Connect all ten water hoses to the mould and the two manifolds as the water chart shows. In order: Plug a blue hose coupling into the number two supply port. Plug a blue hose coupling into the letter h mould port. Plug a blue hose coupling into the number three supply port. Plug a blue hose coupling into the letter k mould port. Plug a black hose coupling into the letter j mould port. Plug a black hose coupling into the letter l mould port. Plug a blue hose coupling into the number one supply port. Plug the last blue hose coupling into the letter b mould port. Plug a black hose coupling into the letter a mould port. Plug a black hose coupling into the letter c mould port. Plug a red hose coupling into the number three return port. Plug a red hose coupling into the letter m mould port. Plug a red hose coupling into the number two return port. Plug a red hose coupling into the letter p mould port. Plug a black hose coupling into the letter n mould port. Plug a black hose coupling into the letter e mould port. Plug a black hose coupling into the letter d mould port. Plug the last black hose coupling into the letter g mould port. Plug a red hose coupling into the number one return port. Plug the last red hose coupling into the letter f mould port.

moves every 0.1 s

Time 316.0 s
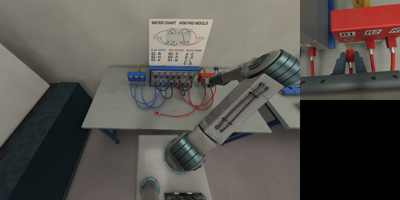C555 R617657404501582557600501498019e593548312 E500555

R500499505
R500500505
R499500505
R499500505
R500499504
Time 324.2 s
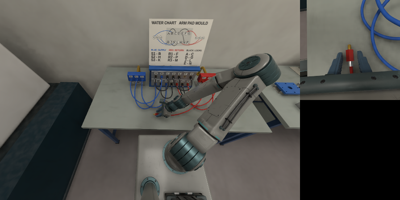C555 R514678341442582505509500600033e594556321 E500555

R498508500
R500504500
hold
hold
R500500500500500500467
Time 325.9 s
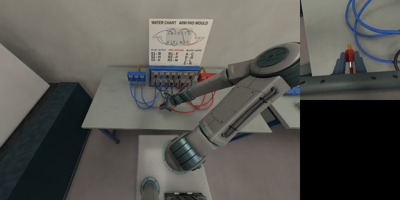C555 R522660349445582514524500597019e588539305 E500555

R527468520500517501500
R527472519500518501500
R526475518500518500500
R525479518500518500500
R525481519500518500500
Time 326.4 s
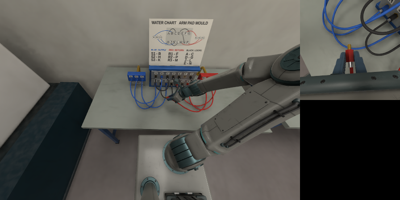C555 R535646359451582530554501584019e582529289 E500555

R526484520500519500500
R525486521500519500500
R525488519500518500500
R527489518501518499500
R526490517501518499500
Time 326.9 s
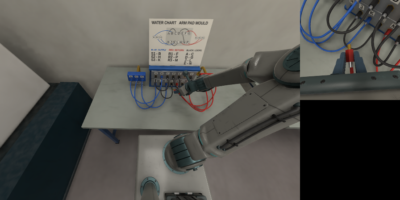C555 R549639369464582545578501562019e575524285 E500555

R525490517500518500500
R525491519500518500500
R524492520500519499500
R524494522500519499500
R524496525500518500500
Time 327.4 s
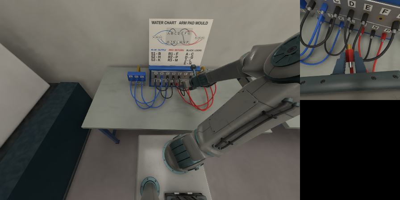C555 R561634379481582554595500533019e569522287 E500555

R524499530500518500500
R523502534500517500500
R521508537500516499500
R520515537500514499500
R514523530500510499500
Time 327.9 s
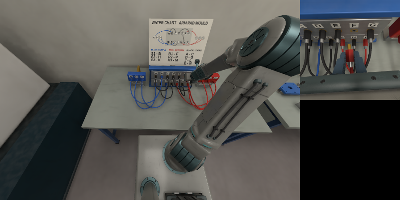C555 R573637397497582557600501504019e564526303 E500555

R507527520500506499500
R503524510
R501518505500501500500
R500509502
R499503500
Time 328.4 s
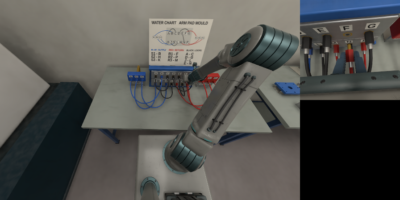C555 R575648403501582557600500498019e569533312 E500555

hold
hold
hold
hold
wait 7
R500499501
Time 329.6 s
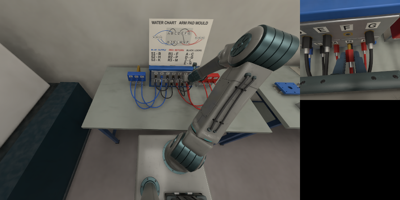C555 R575648403501582557600500498019e569533312 E500555

R500498503
R500496505
R500496505
R500497505
R499499505
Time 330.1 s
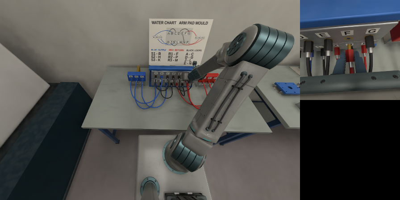C555 R575646405501582557600500498019e567532313 E500555

R500500506
R500500506
R500500506
R500500505
R501500504
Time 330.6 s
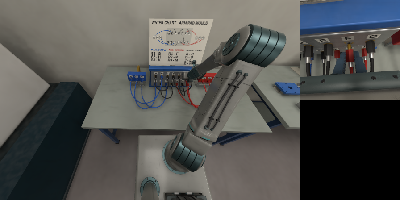C555 R575646408501582557600500498019e565533315 E500555

R500500504
R500500503
R500500503
R501500503
R500500504
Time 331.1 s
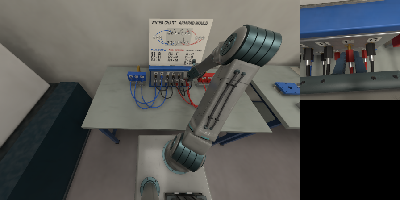C555 R575646409501582557600500498019e565534317 E500555

R500501505
R500500506501500500500
R500500507
R500500507
R500500508
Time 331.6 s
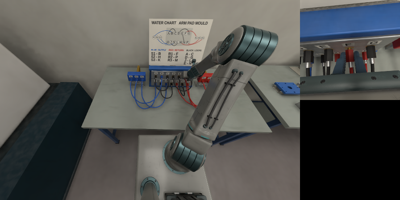C555 R575646411501582557600500498019e564534318 E500555

R500500509
R500500510
R500500512
R500500512
hold
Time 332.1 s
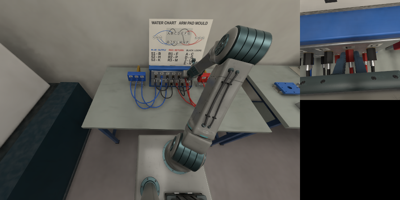C555 R575646413501583556600501498019e562535320 E500555

hold
R500500506
R500500503
R500500500
R500500498
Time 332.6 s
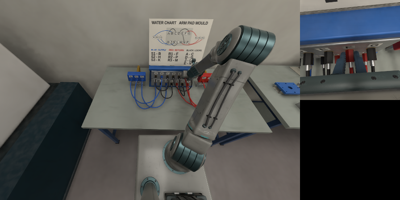C555 R575646412501582557600500497019e563535318 E500555

R500500497
hold
hold
hold
hold
R501500499499500500515
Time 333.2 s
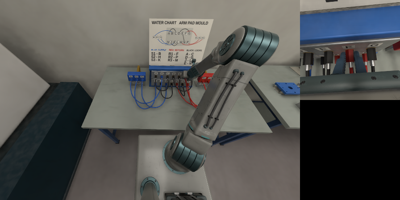C555 R575646412501581558600500498019e565535318 E500555

R501500500499500500511
hold
hold
hold
hold
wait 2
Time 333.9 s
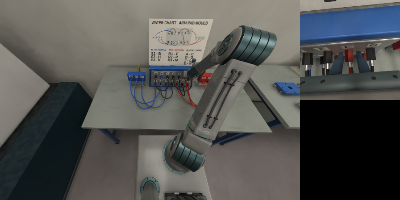C555 R575646412501582557600500498030e564535318 E500555

R500491496
R500482490
R499472481
R498467474500500500520e482477469
R496466469
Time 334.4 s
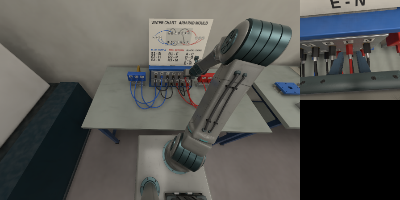C555 R575636405501582557600500498030e559528309 E500555

R492468466500500501540
R491471465
R489473465500500500520
R487478467
R487483471499500500520
